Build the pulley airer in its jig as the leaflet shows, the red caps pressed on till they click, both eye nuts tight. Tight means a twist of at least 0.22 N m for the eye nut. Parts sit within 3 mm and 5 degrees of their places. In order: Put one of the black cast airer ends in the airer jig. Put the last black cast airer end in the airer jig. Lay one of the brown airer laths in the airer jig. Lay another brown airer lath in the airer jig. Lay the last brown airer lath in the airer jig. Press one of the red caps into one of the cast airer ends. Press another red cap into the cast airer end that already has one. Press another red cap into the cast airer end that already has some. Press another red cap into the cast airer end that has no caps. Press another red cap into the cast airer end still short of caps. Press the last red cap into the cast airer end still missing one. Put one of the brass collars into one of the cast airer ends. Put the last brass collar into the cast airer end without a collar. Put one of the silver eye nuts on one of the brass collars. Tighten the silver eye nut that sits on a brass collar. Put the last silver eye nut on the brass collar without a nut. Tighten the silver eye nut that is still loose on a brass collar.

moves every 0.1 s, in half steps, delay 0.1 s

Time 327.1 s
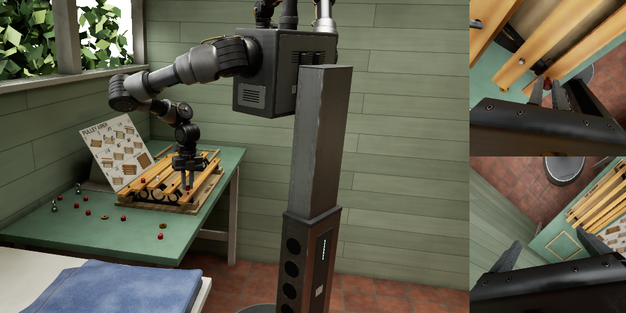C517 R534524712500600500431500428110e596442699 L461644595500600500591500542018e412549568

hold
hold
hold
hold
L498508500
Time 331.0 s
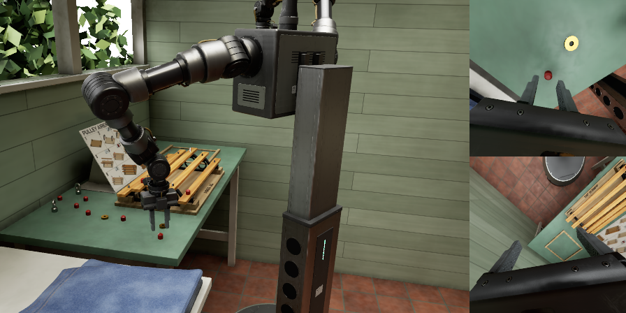C517 R533524712500600500431500428110e596442699 L445657538501600500591499542037e419541500

hold
L500502500
L500502500
hold
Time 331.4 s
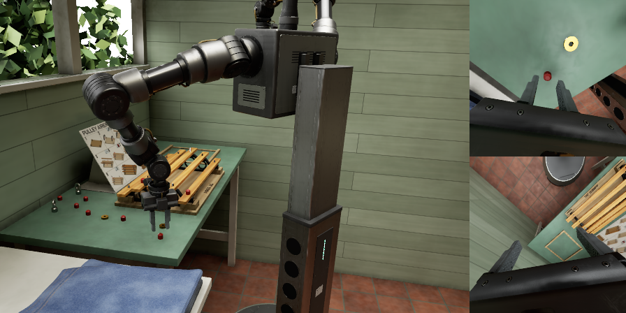C517 R534524712500600500431500428110e596442699 L445657538501600500591500542037e419541500

hold
hold
L500516500
L498532501500500502500
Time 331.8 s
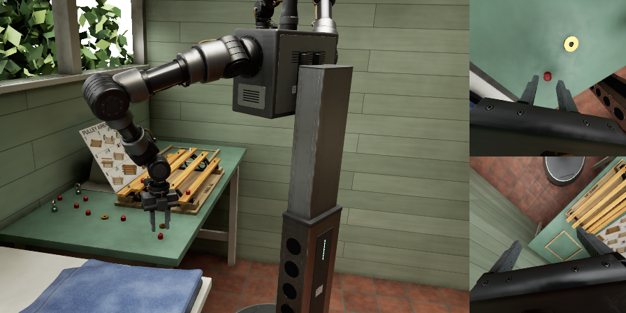C517 R534524712500600500431500428110e596442699 L445657538501600500591500542037e419541501

L498542501e496528526
L497536503
L498522501
hold
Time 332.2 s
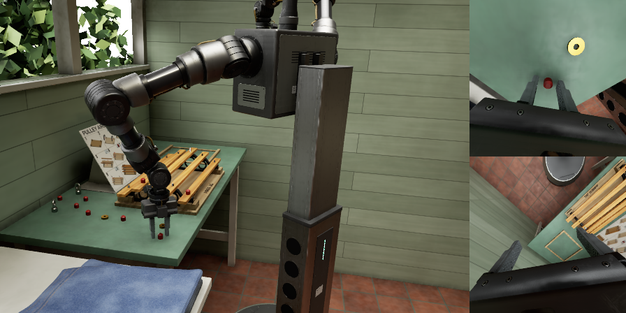C517 R533524712500600500431500428110e596442699 L444665539500600500591500542037e418546504

L500502500
L500500500500500500464
hold
hold
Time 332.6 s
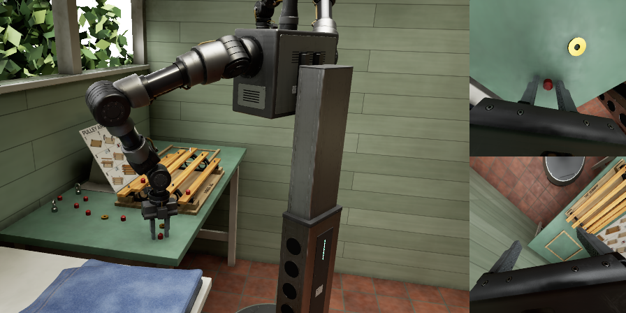C517 R534524712500600500431500428110e596442699 L444665538500600500591500542027e418547505

hold
hold
hold
L501482502
L503464507
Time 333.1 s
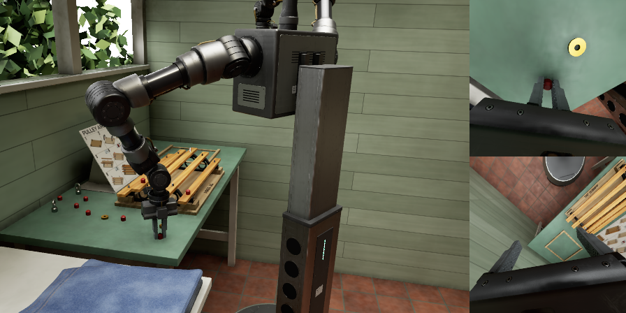C517 R534524712500600500431500428110e596442699 L444665538500600500591500542017e418547505

L505438524
L507422547
L508412570500498500500
L510412589e463482569
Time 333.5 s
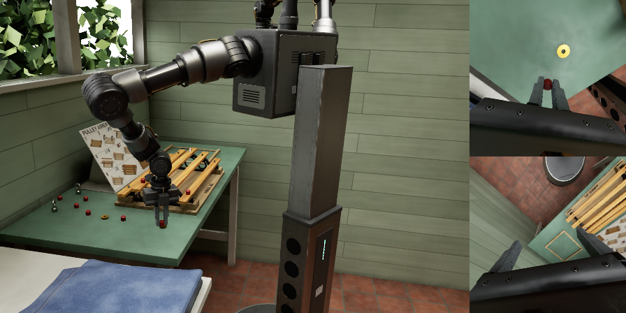C517 R534524712500600500431500428110e596442699 L445653544500600500591500542017e417542504

L508414605e452486606
L505420616e449486636
L504430622e455484654
L503442628e466478662
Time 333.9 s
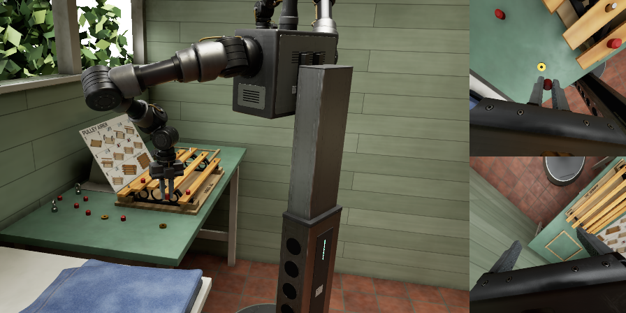C517 R534524712500600500431500428110e596442699 L447637564500600501590500543017e410539520

L504458630
L501474628
L498492611500502500500
L495502589
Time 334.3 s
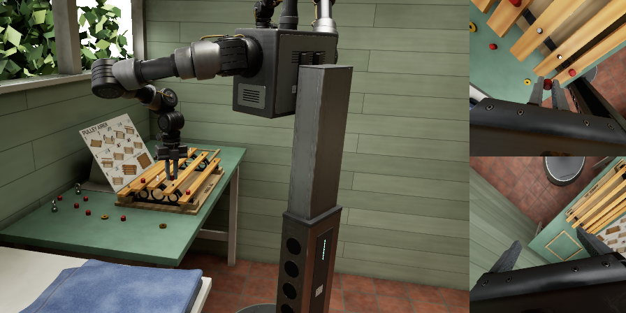C517 R534524712500600500431500428110e596442699 L447630588500600500590500543017e405535549

L496508550
L497508522
L498508501
L500506500
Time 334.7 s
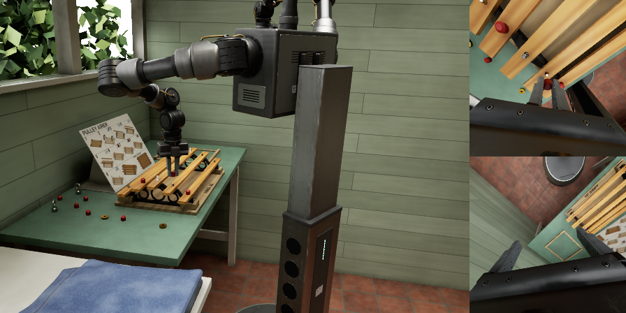C517 R534524712500600500431500428110e596442699 L446631598500600500591500542017e406536560

L500504500
hold
L500502500
hold
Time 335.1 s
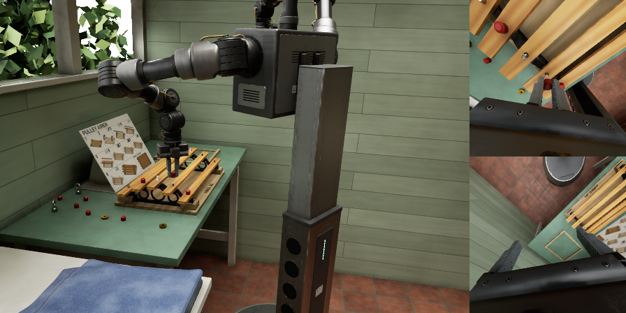C517 R534524712500600500431500428110e596442699 L446632598500600500591500542017e407536560

hold
hold
hold
L500500500
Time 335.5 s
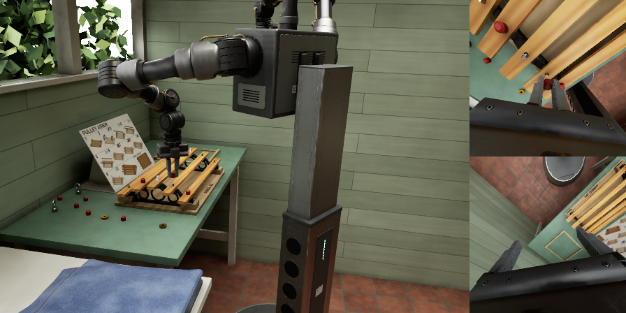C517 R534524712500600500431500428110e596442699 L446632598500600500591500542017e407536560

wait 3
L498512500
L498522501
L498530501
L498530500
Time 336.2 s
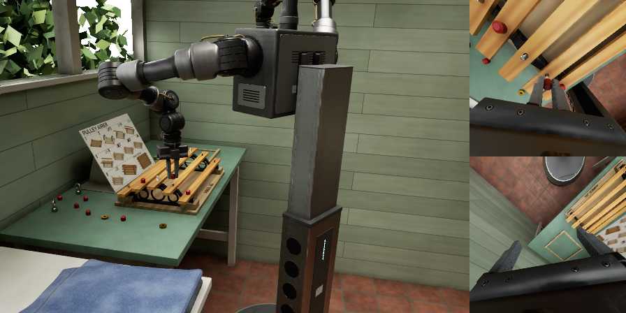C517 R534524712500600500431500428110e596442699 L446634598500600500591500542017e407538560

L500528500
L500522498
L500512500
hold
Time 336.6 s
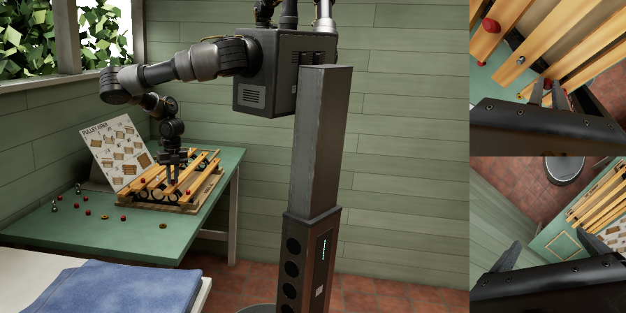C517 R534524712500600500431500428110e596442699 L446639598500600500591500542017e408541559

hold
hold
L500508500
L500514500
L502518499
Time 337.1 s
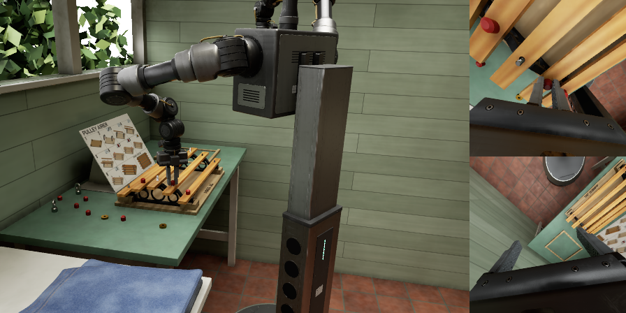C517 R534524712500600500431500428110e596442699 L446640598500600500591500542017e408542559

L500514498
L500514498
hold
L500508498
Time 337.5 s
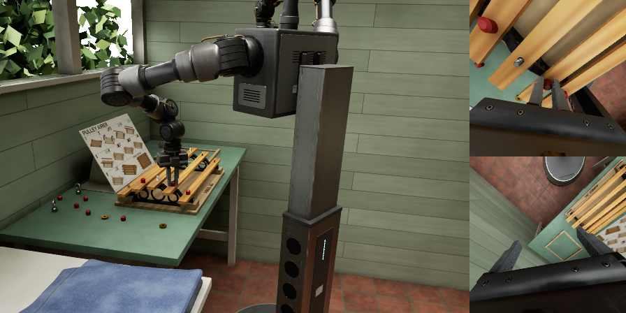C517 R534524712500600500431500428110e596442699 L446641598499600501591500542017e408543559

L500502498
hold
hold
hold
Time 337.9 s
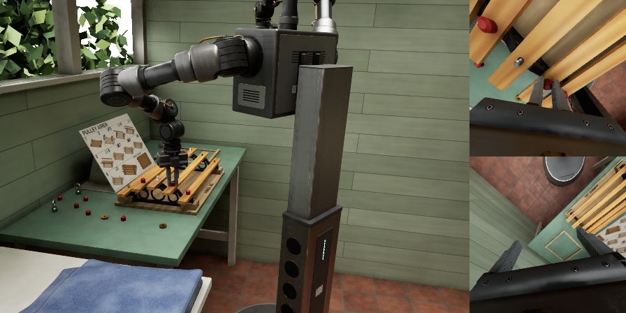C517 R534524712500600500431500428110e596442699 L446641598500600500591500542017e408543559

L500500500
L500500500500500500519
hold
hold
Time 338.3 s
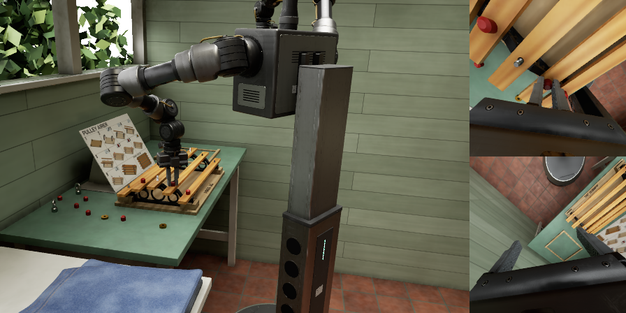C517 R534524712500600500431500428110e596442699 L446641598500600501591500542019e408543559

hold
hold
hold
L500480500
L497464497e493470504
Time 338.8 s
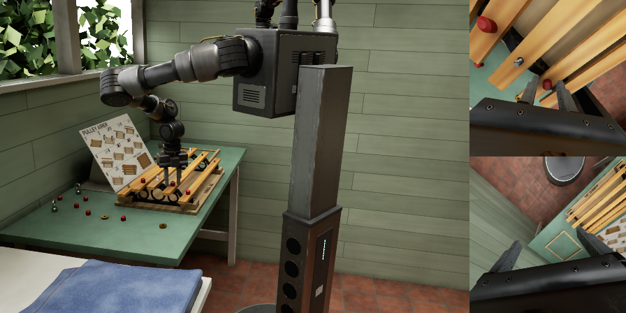C517 R534524712500600500431500428110e596442699 L446641598500600501591500542036e408543559

L481458483
L460466462
L430468440
L411472425498502500500
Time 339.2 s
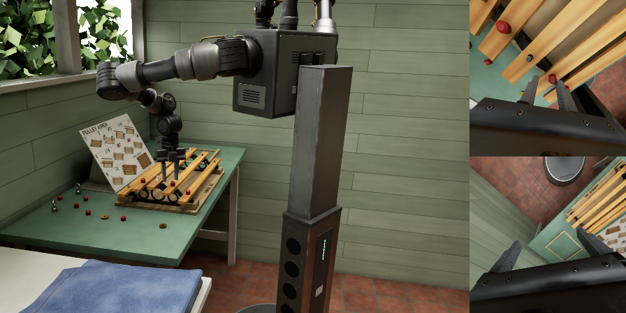C517 R534524713500600500431500428110e596442699 L443634595500600501591500542036e406537555

L397484422
L397502424500504500500
L399532431e512490414
L404560436500502500500
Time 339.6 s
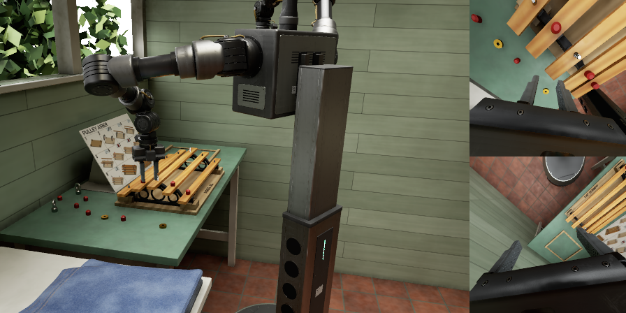C517 R533524712500600500431500428110e596442699 L424631581500600500591500541036e405530532

L416586445
L431600455500498500500
L456594471
L477578486500496502500
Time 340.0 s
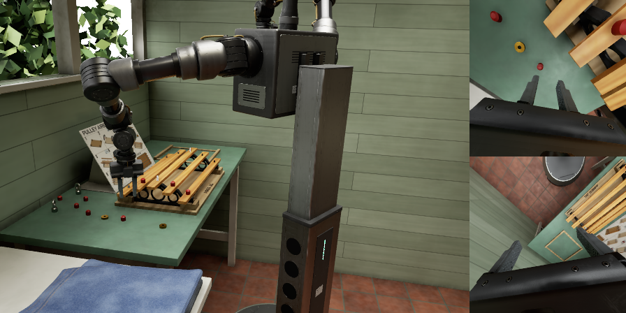C517 R534524712500600500431500428110e596442699 L408645570501600500592499540036e408534525

L492550498
L500526502
L501510502
L500506502
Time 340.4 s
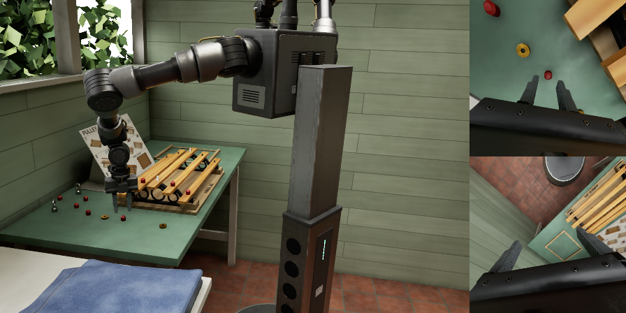C517 R533524712500600500431500428110e596442699 L405657568500600500591500542036e408541528

hold
L500502502
hold
hold
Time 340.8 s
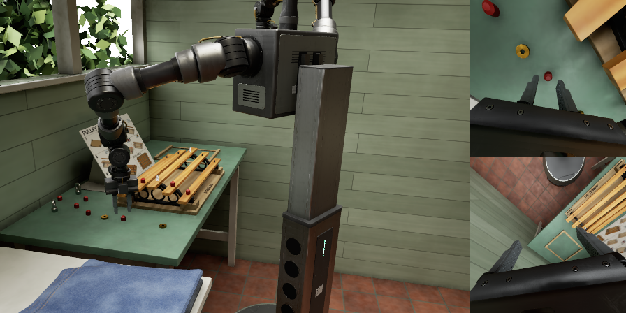C517 R534524712500600500431500428110e596442699 L405657569500600500591500542036e409541528

L500500500
L500500500
hold
hold
L500514500
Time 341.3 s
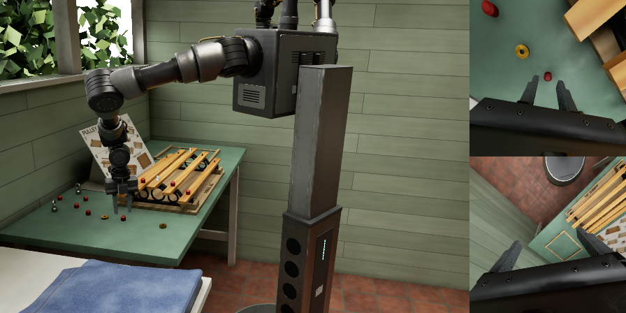C517 R534524712500600500431500428110e596442699 L405658569500600500591500542036e409542528

L500528502
L499538504502500499500
L499536504
L500524502
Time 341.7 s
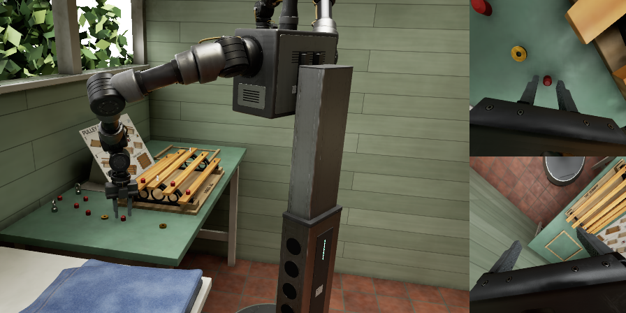C517 R534524712500600500431500428110e596442699 L404663569500600500591499542036e409544530

hold
hold
L500500500500500502464
hold
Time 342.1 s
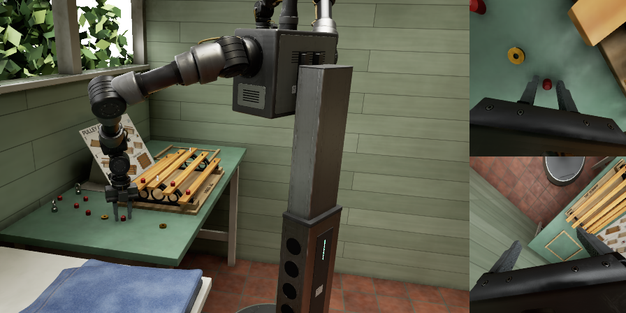C517 R534524712500600500431500428110e596442699 L404665569500600501591499542036e410546531

L500500500500500500500
hold
hold
hold
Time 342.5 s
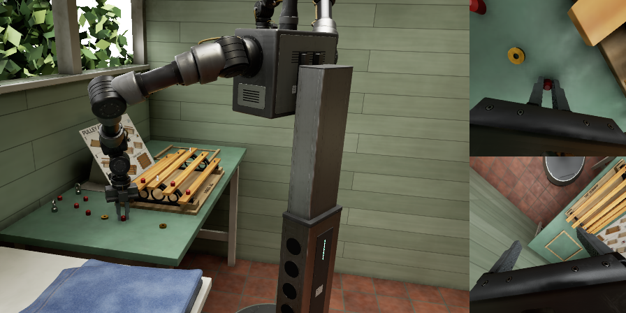C517 R534524712500600500431500428110e596442699 L404665569500600501591499542017e410546531

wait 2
L498474500
L496446501
L486410517e485442486
L479394538498502500500e483436504
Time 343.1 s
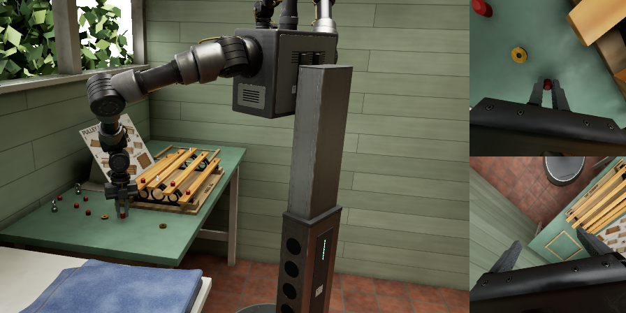C517 R533524712500600500431500428110e596442699 L404660570500600501591500542017e409544529

L475390570498504500500e480440532
L479404596e482454559
L486430620e484472593
L491456634e490486611
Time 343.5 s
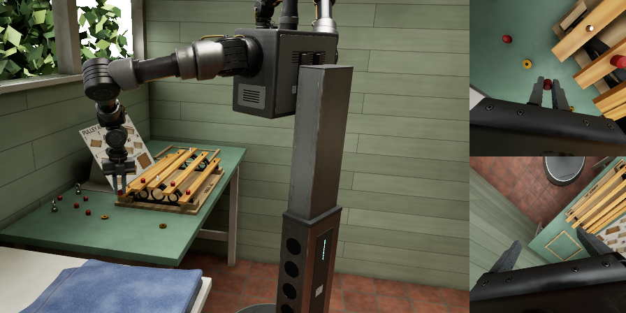C517 R534524712500600500431500428110e596442699 L400641580500600501591500540017e406533533

L500486623500498500500
L508504596500496500500
L509512556
L507512522
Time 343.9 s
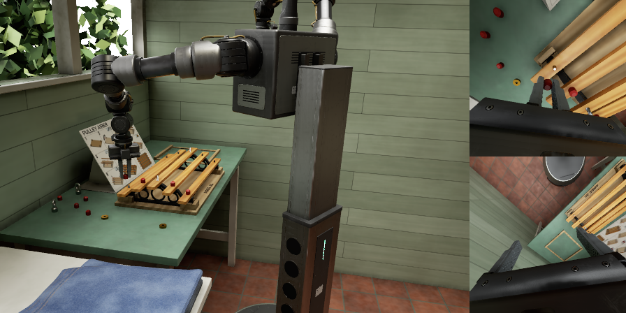C517 R534524713500600500431500428110e596442699 L399636603500600500591500541017e405532553

L502510500
L500506498
L500504500
L501504502
